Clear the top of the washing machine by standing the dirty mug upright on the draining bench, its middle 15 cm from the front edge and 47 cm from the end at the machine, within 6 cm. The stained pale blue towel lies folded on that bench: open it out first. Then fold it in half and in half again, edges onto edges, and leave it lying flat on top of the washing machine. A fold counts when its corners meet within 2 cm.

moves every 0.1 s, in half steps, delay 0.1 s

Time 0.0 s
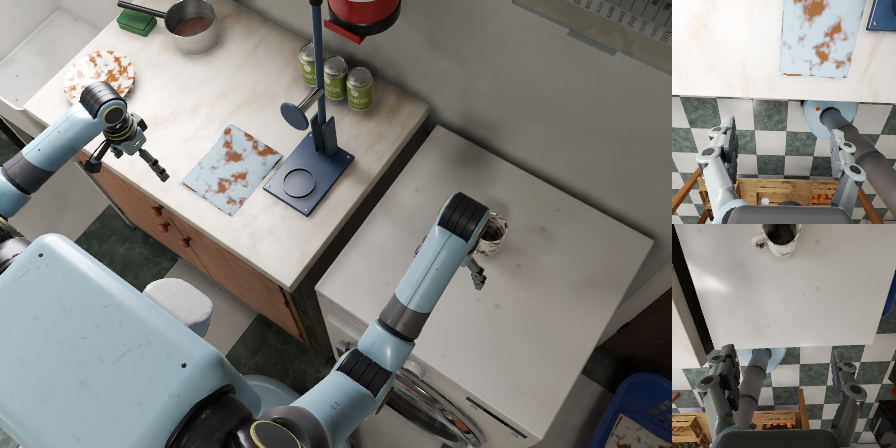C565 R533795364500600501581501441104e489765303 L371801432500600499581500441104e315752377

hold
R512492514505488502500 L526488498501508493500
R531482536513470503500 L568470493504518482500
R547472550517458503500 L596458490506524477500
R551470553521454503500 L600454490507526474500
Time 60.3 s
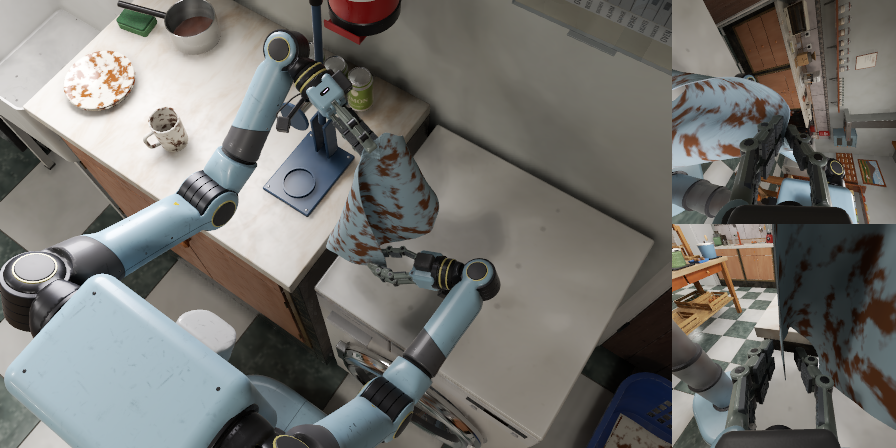C565 R498821380412534534536500593020e498802298 L497743401562532428501409459004e418768392

R500498500
hold
hold
hold
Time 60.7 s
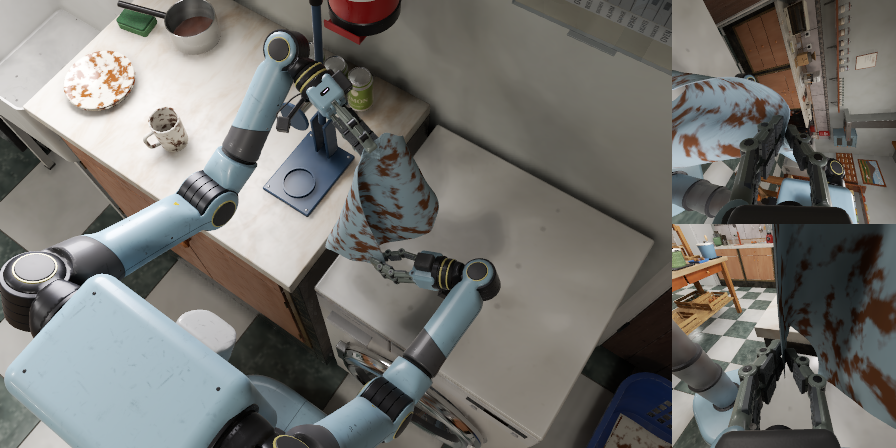C565 R499821380412534534536500593002e498802298 L497743401562532428501409459004e418768392

hold
hold
hold
hold
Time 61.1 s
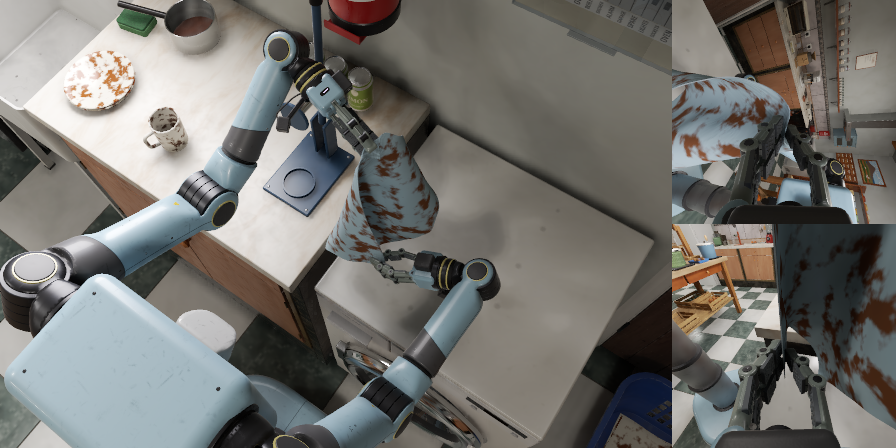C565 R498821380412534534536500593002e498802298 L497743401562532428501409459004e418768392

hold
hold
R530486476505508484500 L497496495490492512500
R562472454508516467500 L496494493479482524500
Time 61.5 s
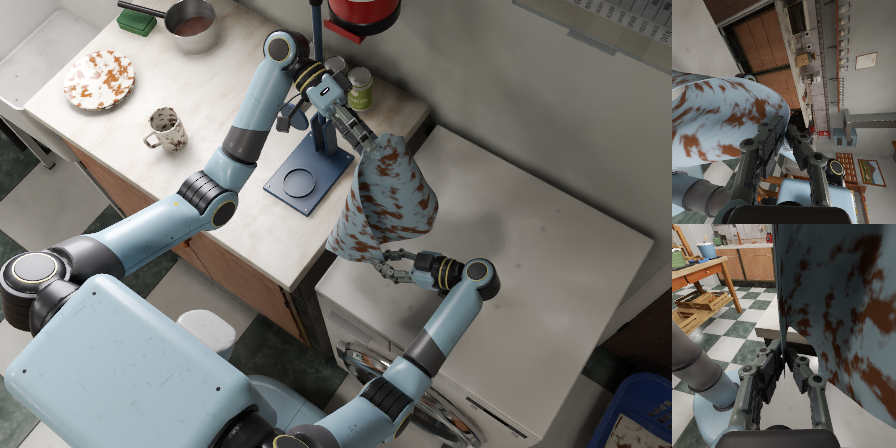C565 R499821379413535535537500593002e498802298 L497743401562532428502408460004e418768392

R573464441508518462500 L496492488475478530500
R573462444508518462500 L496494488473478531500
R571460449506516463500 L496494493472480529500
R570456452504516462500 L497494495471480528500
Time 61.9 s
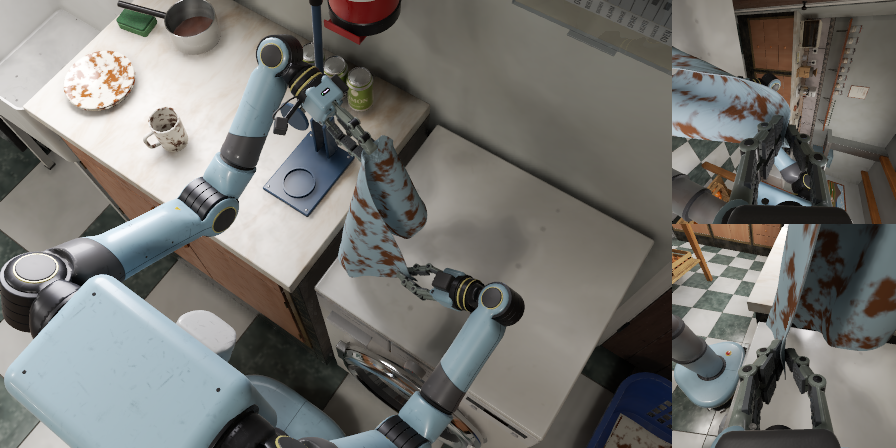C565 R515814367432556548547482587002e504804282 L496742399565534432529406481004e418770390

R568450453502514463500 L496494493471480528500
R567446455500512464500 L497494490471478528500
R566442458497512468500 L498494492471478528500
R565438461497514468500 L497496495469480527500
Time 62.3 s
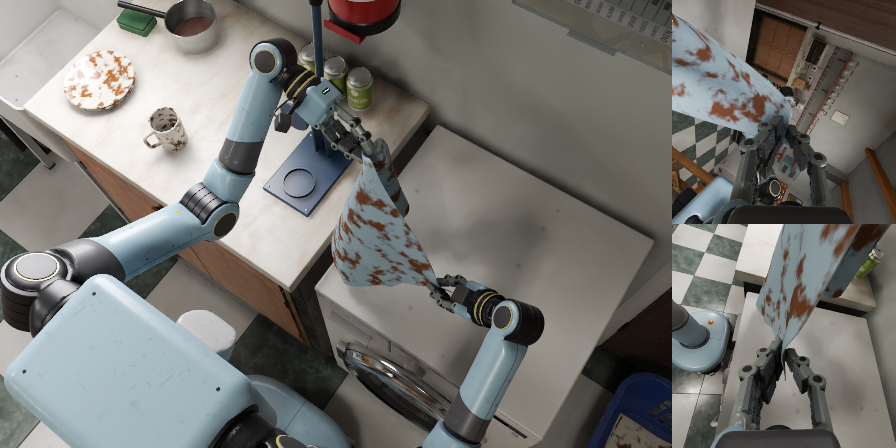C565 R530803357455571554549469581002e515799267 L496741397569534436549413507004e418773388

R562434463496514466500 L497496495469480527500
R559430466496514466500 L496494493469480527500
R556424470498516465500 L496494493468480525500
R555420472500518464500 L496496493468480525500
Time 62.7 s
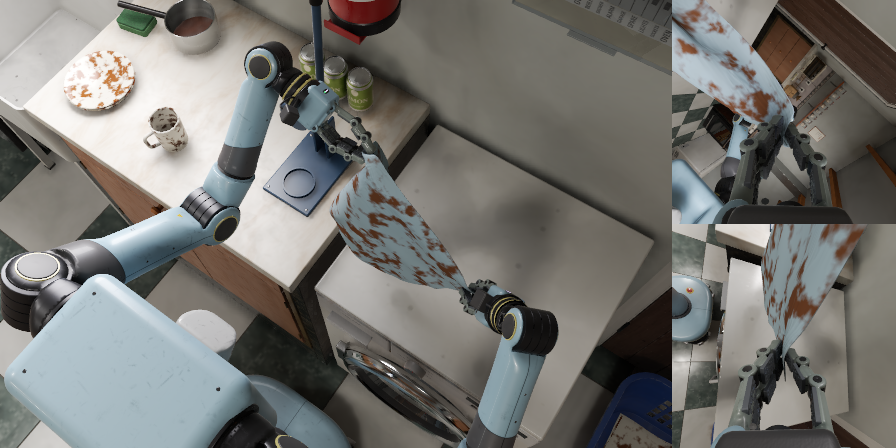C565 R543788349481581556549459577002e525789258 L495740396572534439563430534004e418774387

R552416474501520466500 L496494493469482527500
R548412476501520466500 L497494495469482527500
R544410480502520468500 L497494495468482525500
R542406486502520468500 L497496495466484526500
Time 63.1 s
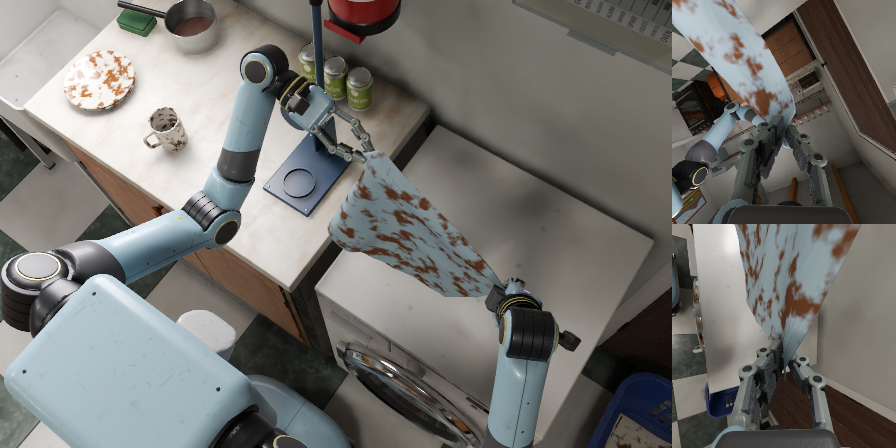C565 R555770343511582556547446570002e533778254 L495739395573534441568454558004e418776386

R539400489505520469500 L497494495466484526500
R535398494507522470500 L496494493466484526500
R533396495509522469500 L496494493466484526500
R529404495509520469500 L497494495470486524500
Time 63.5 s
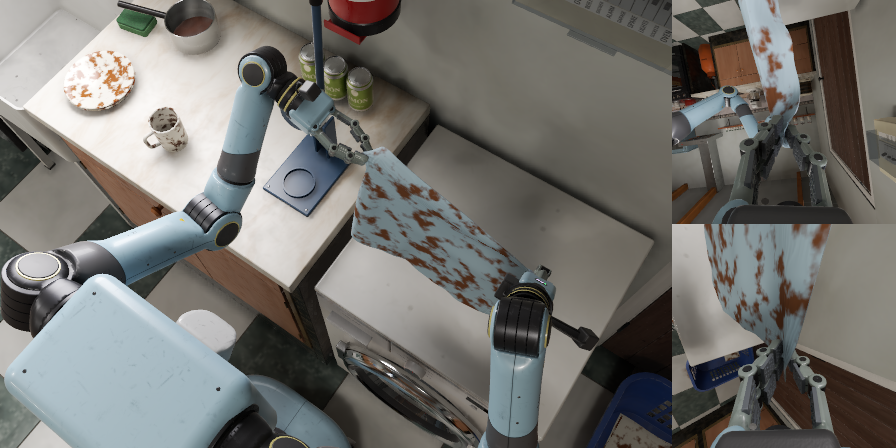C565 R563748341537574556543433560002e537771262 L495738393574534442566485574004e419776385

R516440496505514479500 L496496497480492514500
R506480499
hold
hold
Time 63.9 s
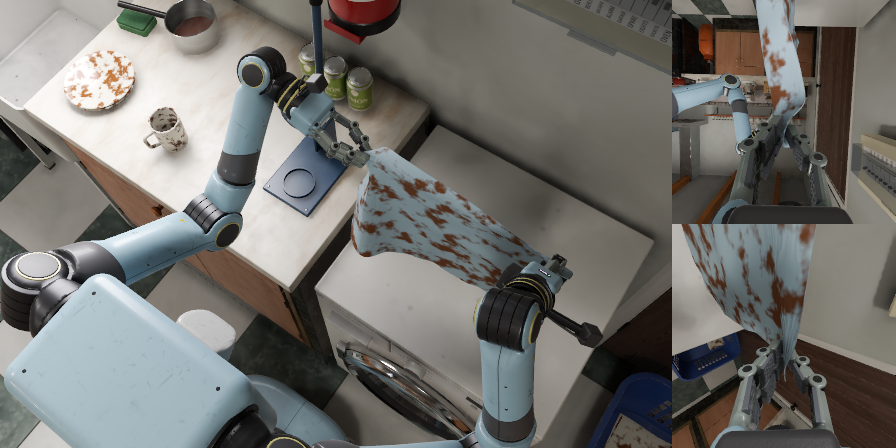C565 R566737340550567555539426554002e538769271 L494737393574534442562500578004e419776384

hold
hold
hold
hold
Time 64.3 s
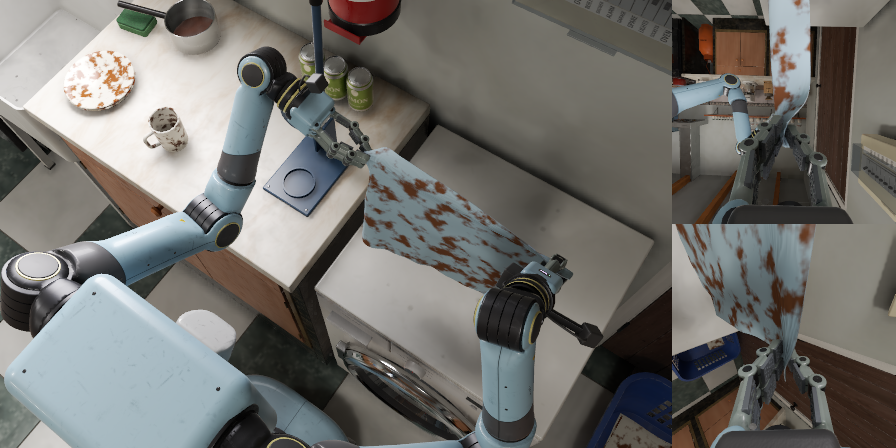C565 R566737340550567555539426554002e538769271 L494737393574534442562500578004e419776384

hold
hold
hold
hold
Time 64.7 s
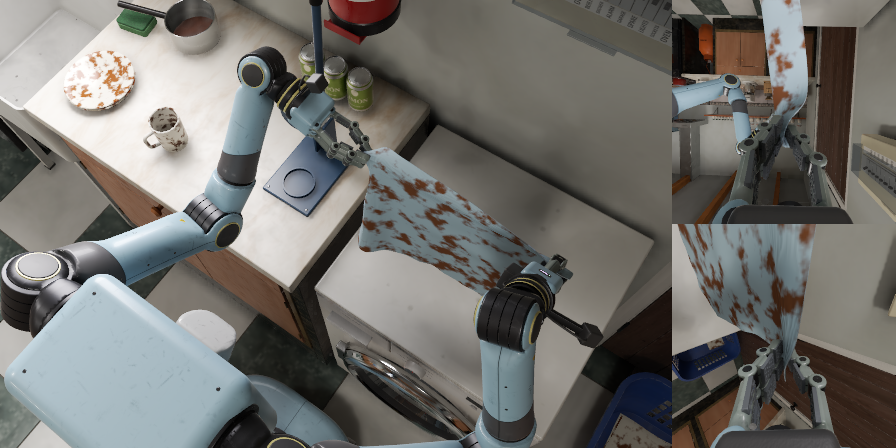C565 R566737340550567555539426554002e538769271 L494737393574534442562500578004e419776384

hold
hold
hold
hold
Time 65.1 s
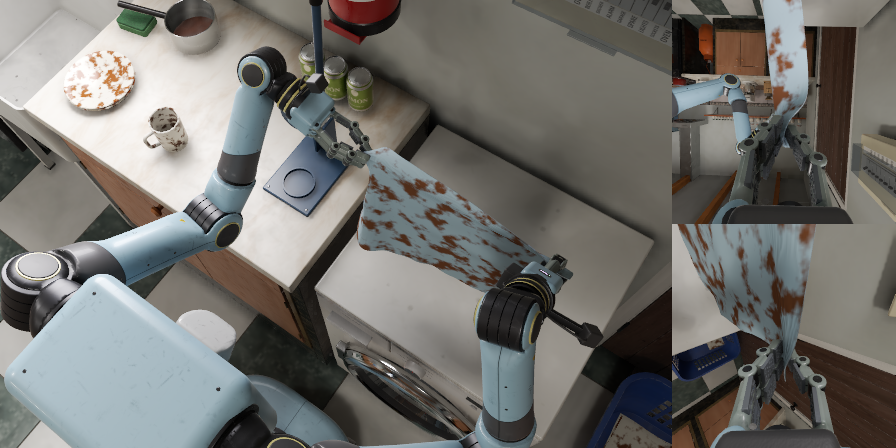C565 R566737340550567555539426554002e538769271 L494737393574534442562500578004e419776384

hold
hold
hold
hold
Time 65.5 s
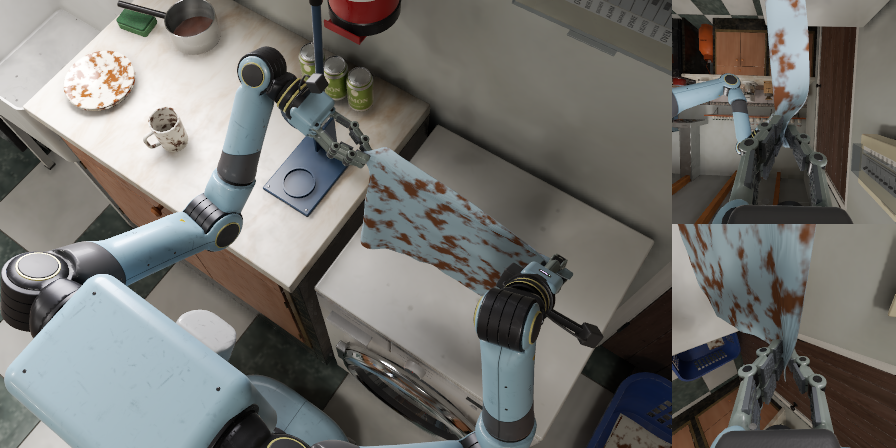C565 R566737340550567555539426554002e538769271 L494737393574534442562500578004e419776384

hold
hold
R500504500 L498500501
R500510500e500510496 L498508501e498510501
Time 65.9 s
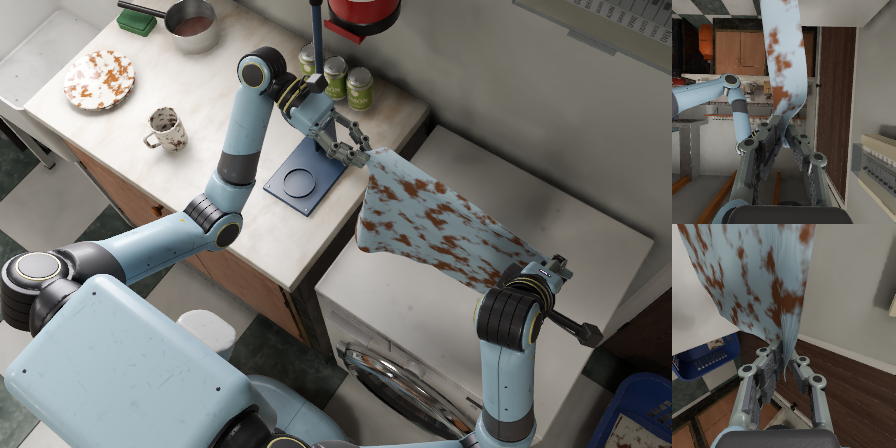C565 R566737340550567555539426554002e538769271 L494737393574534442562500578004e419776384

R500522500e501522497 L496520502e499522503
R500534500e502534499 L496532502e499534503
R501544502e502542495 L496542502e499542503
R500554500e500546487 L498550501e497548499
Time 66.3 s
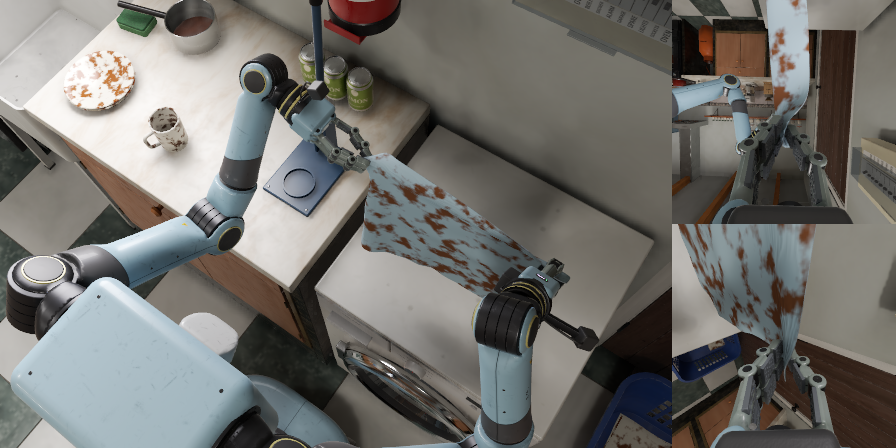C565 R566742340550567555539426554002e538773270 L494743393574534442562500578004e419780384

R500550500e501544488 L498546501e498546501
R502542499e502540495 L496538502e499542503
R500540500e503538496 L496536502e500540504
R500540500e502540499 L496536502500500500500e500540504
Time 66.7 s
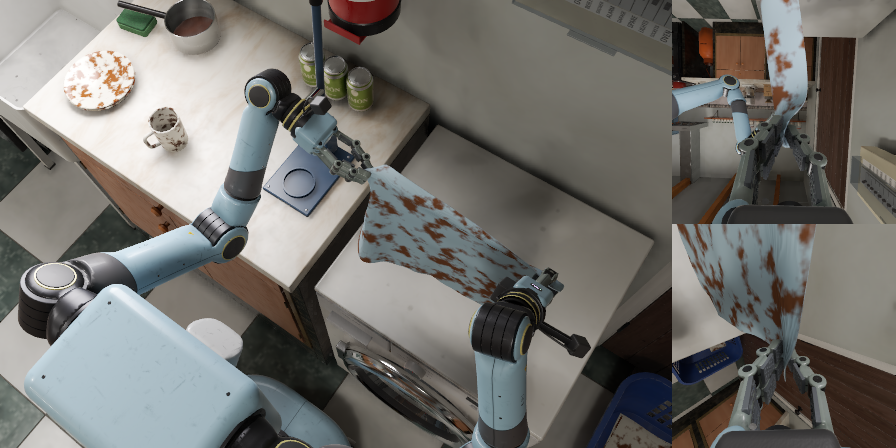C565 R566752340550567555539426554002e538782269 L495753393574534441562500578004e419790384

R500542500e502540499 L498538501e500540504
R500544500e503540496 L498540501e499542503
R500542500e504540498 L496538502e500542504
R500542500e503542496 L496540502e500544504
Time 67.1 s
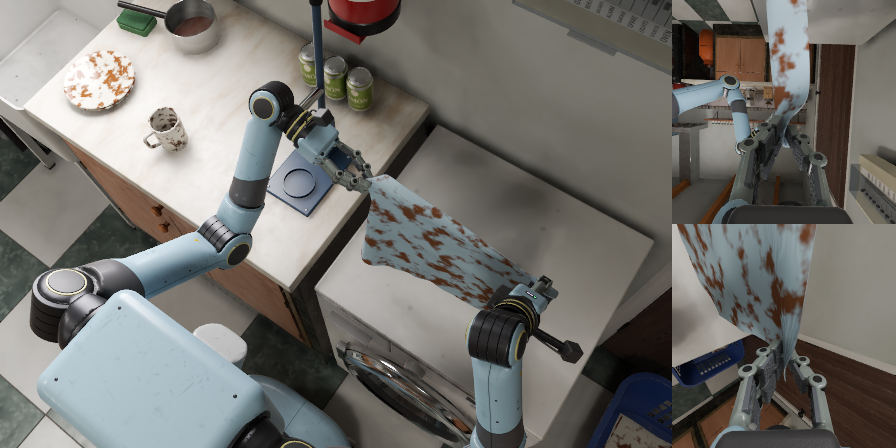C565 R566762340550567555539426554002e539791268 L495762393573534441562501578004e420799384

R500542500e503540496 L496540502e500544504
R500542500e504540498 L496538502e502542504
R500540500e504540498 L496536502e502542504
R500542500e504538496 L496538502e502542504
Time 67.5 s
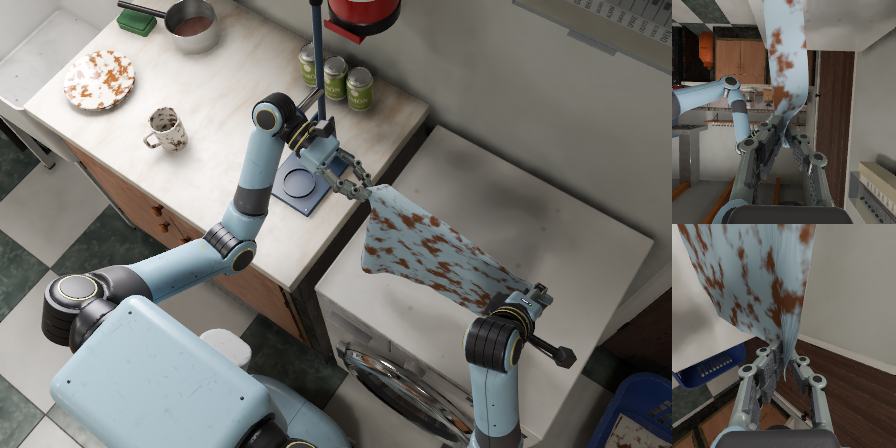C565 R566770340550567555539426554002e540799268 L495771393573534441562501578004e420809384

R500538500e504538496 L498536501e502542504
R500536500e506536499 L498534501e503540505
R500530500e507534505 L496526500e504536507
R500518500e505524506 L496514500e504524507
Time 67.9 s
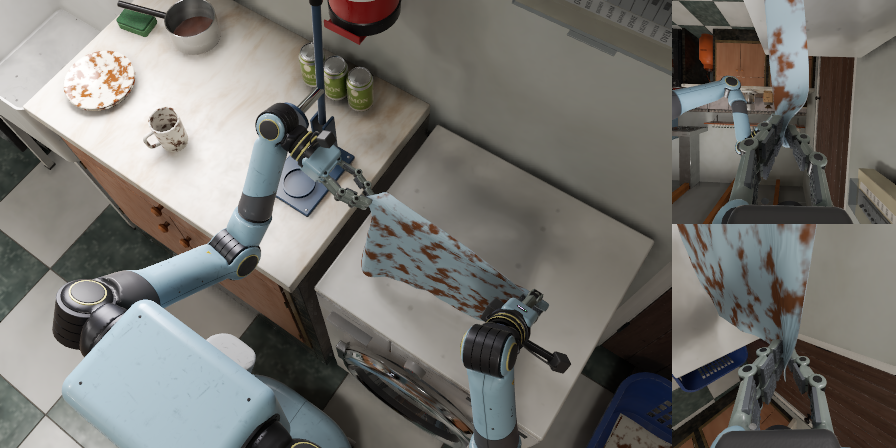C565 R566778340550567555539426554002e541807268 L495779393573534441562501578004e421818385

R499506498e503510501
Re501502497
hold
hold
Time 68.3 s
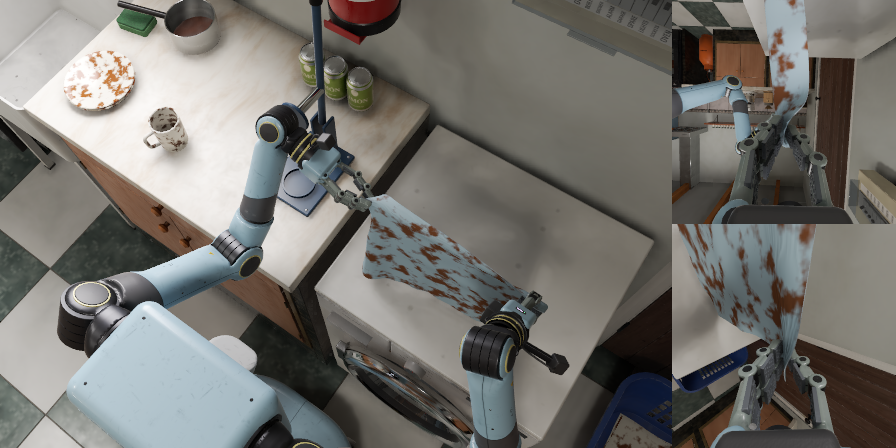C565 R566779340551567555539426554002e542810269 L494780393573534441562500578004e422821386

hold
hold
hold
hold
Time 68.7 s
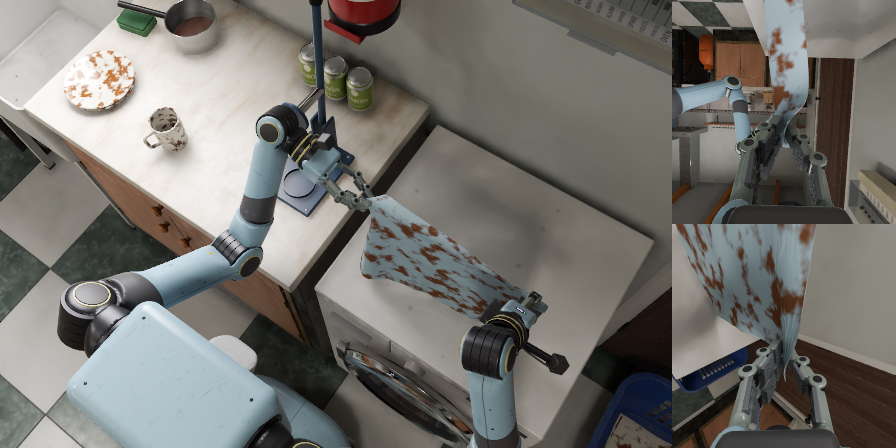C565 R566779340551567555539426554002e542810269 L494780393573534441562501578004e422821385

hold
hold
hold
hold
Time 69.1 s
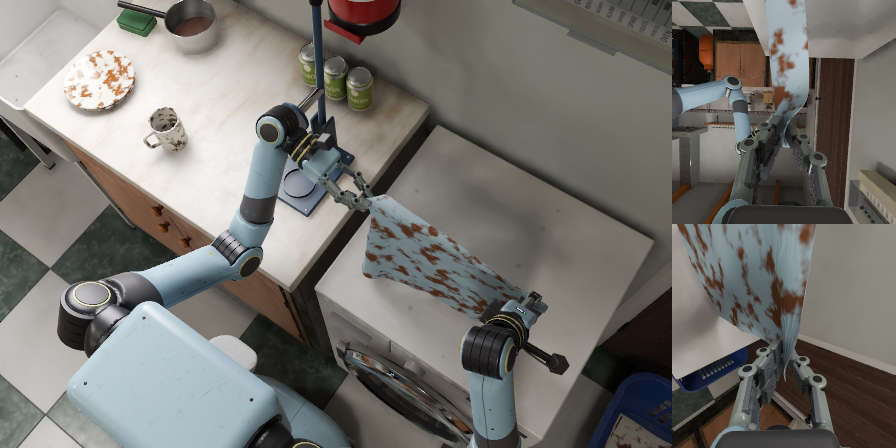C565 R566779340551567555539426554002e542810269 L494780393573534441562501578004e422821385

hold
hold
hold
R513508516501498502500 L510516520509494509500
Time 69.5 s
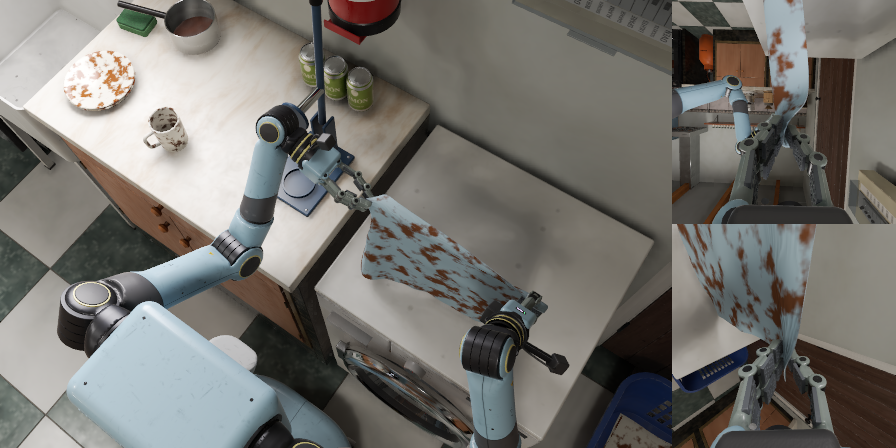C565 R566779340551567555539426554002e542810269 L494780393573534441562501578004e422821385

R526516534502496504500 L521532537518486518500
R533534544500496504500 L527544545518484518500
R532550547498496505500 L530550547514486515500
R533560548498496505500 L530556547513488513500
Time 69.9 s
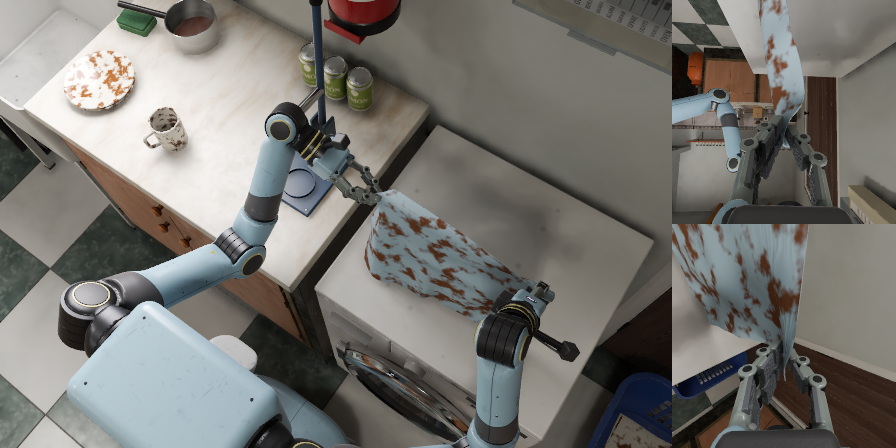C565 R571784347547568556540427555002e540813274 L499787400573548452555499583004e423818385

R536566549498498505500 L531558549515486513500
R537570551497498504500 L533560548517486516500
R535570552497498504500 L533558548516488519500
R534568550497498504500 L533558548516490519500
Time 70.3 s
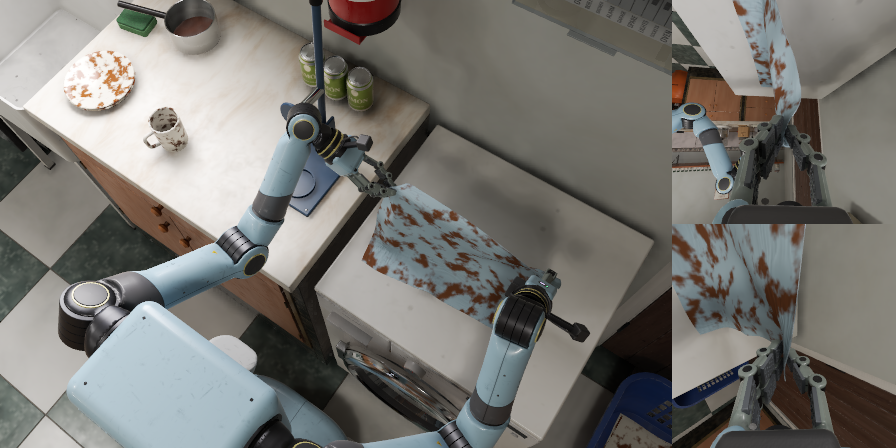C565 R580798358543571556542429557002e535820282 L507800410571561464548496588004e425816385

R534568550497498504500 L533560548515490517500
R534568550499498503500 L532558547514490511500
R534568550 L530560547513490504500
R532568551 L530560547513488498500
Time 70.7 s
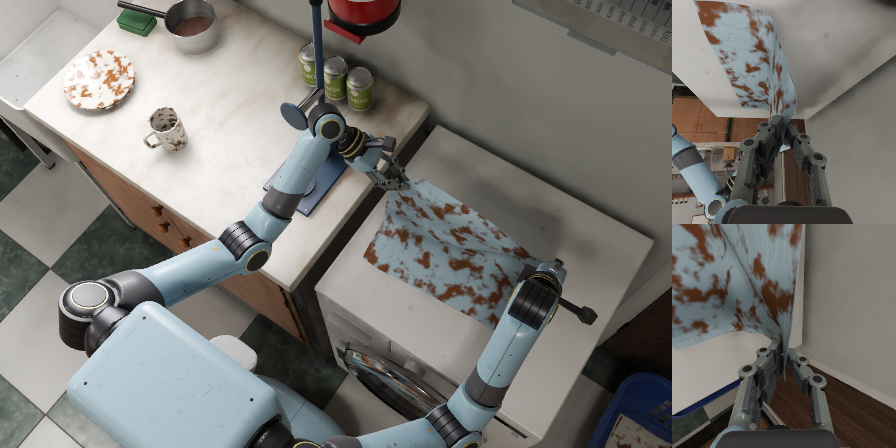C565 R588811369541573555543431559002e530824290 L514813420566571475542493590004e428812385

R532568551502500499500 L530560547512488492500
R534568550504500498500 L530560547512490487500
R534568550 L530560547512490487500
R531566549503500496500 L529558544512490487500
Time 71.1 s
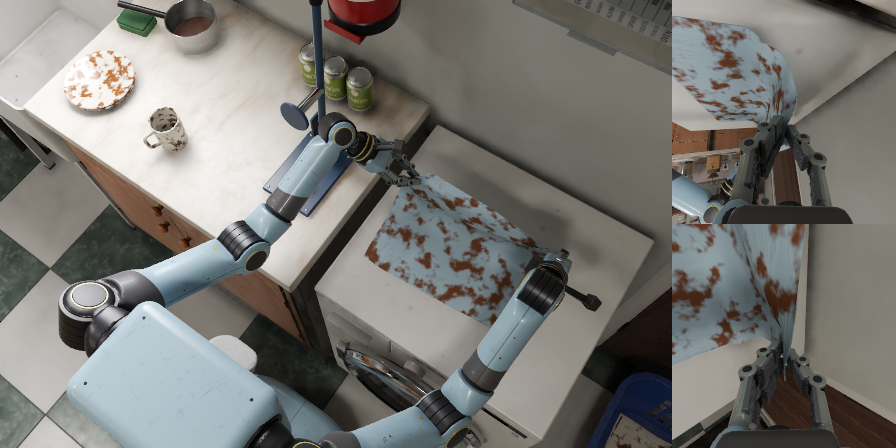C565 R596825380541572556543431558002e526826297 L522826430572568485534484593004e427813386

R529564546504500496500 L528554542513488489500
R528560542506500495500 L525550541513486491500
R527556540508500494500 L523544538516486492500
R524552539510500493500 L521540534517484494500
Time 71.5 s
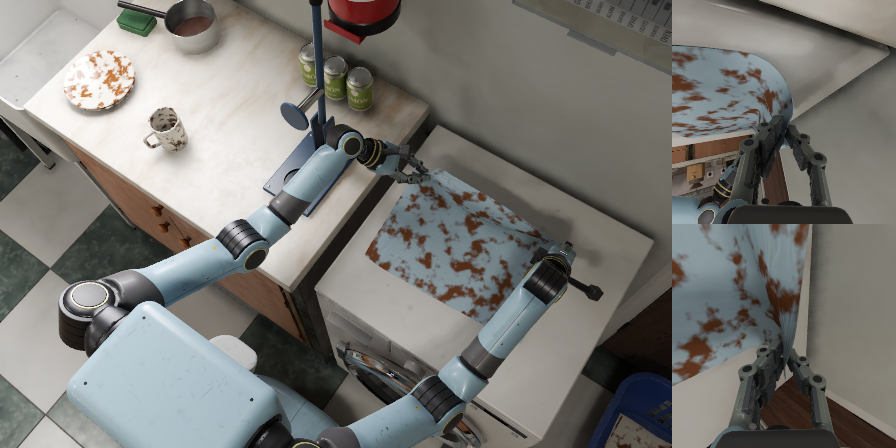C565 R603838390543569558541428556002e524824303 L528838438577563497525474593004e426813387

R522548536510500493500 L521536532517482494500
R521548534510500493500 L521534532517482494500
R521544532510500493500 L519532529517484494500
R512530519506500495500 L512518519512490496500
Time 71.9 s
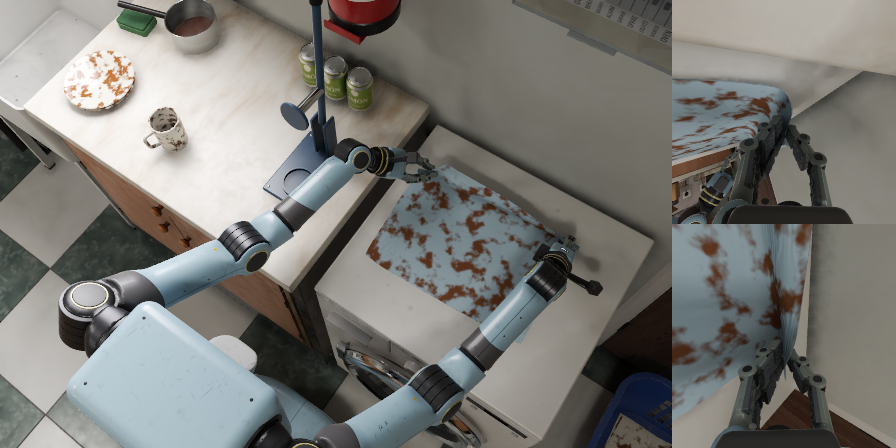C565 R609848398546562563537422550002e523821308 L533846445579559514512463592004e427813385

R501512506 L502506508
hold
hold
hold
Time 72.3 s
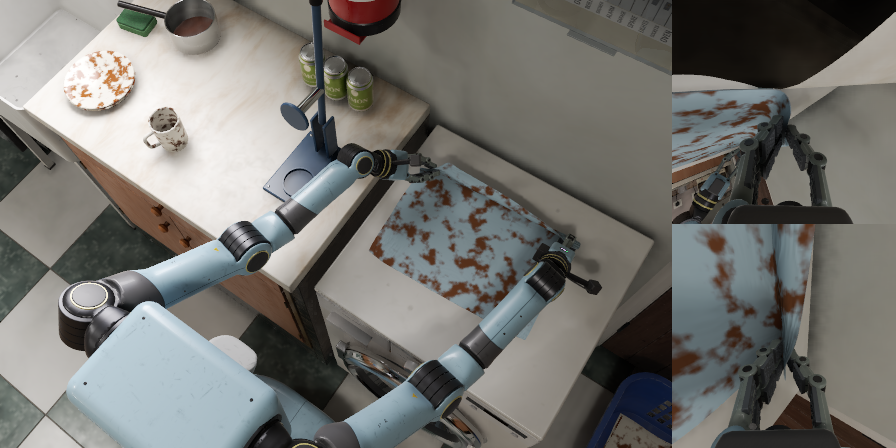C565 R610850400547560564536420549002e523820310 L534848447579558518509460591004e428812385

hold
hold
hold
R491470487494500505500 L488474486490512503500
R482440473487500509500 L479450470481524503500
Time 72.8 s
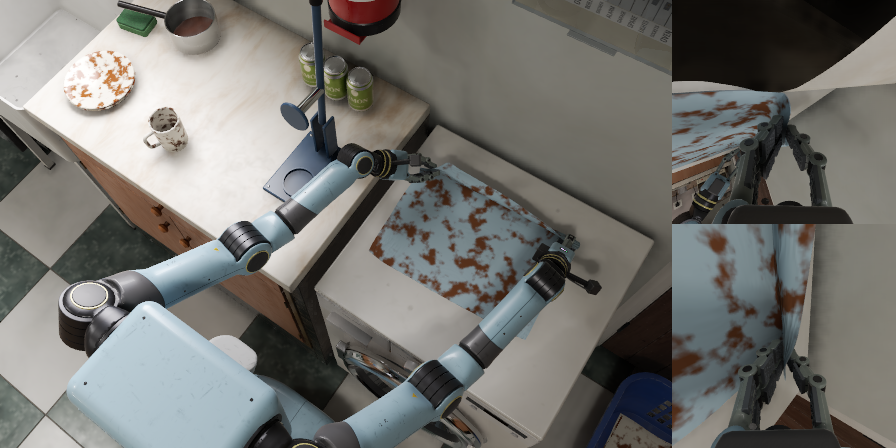C565 R610851400547560564536420549002e523820310 L534848447579558518509460591004e428812385

R479426466485500510500 L474436466478528504500
R478434464487500509500 L473444464477528507500
R477442462490500507500 L475452463477528512500
R474450457494500505500 L473462460478528513500
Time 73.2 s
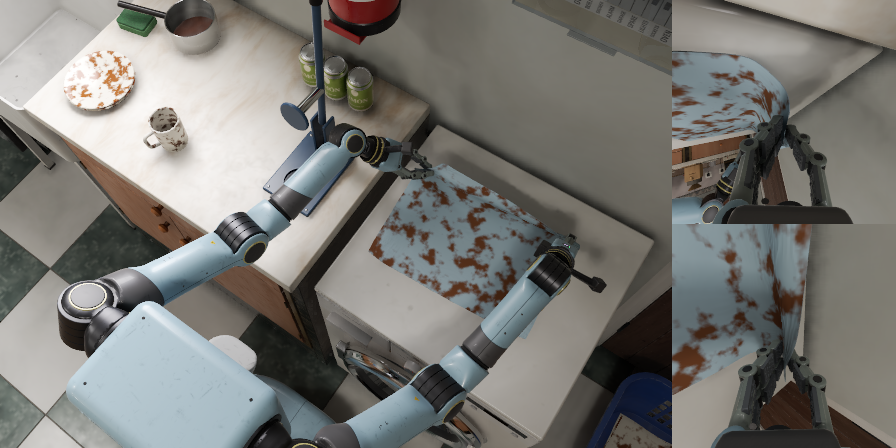C565 R605837393543569558541428556002e524820307 L529837440578562494527474593004e426808390

R470458453 L472466458479526517500
R468470449 L471478456482526518500
R468488449502500499500 L471490456484526517500
R467504447505500497500 L469506455487524518500
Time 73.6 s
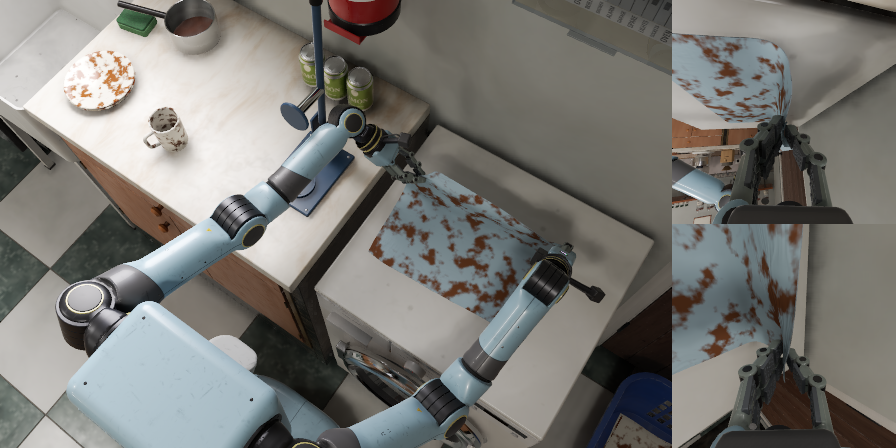C565 R599829383541572556542430558002e525824300 L524830432567568470547492588004e427797394

R464520446507500496500 L470520453488524517500
R464532446507500496500 L469532451490524516500
R465538448507498496500 L471534454491522513500
R466540450506498495500 L472536458493518513500
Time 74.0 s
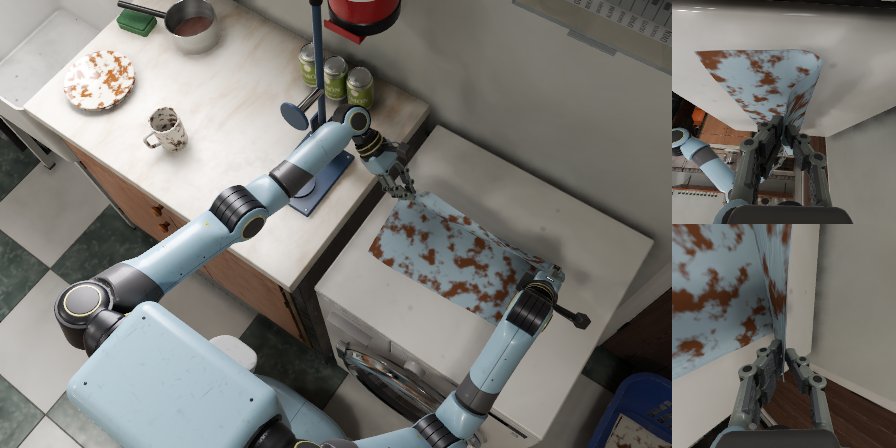C565 R591833372544568559541427555002e523834284 L517834422552572453562506578004e429791395

R471538454506500495500 L475532463494516510500
R473536460507500496500 L477532467496514509500
R476532465507498496500 L481528471496512506500
R478530469507498496500 L483528475496510504500
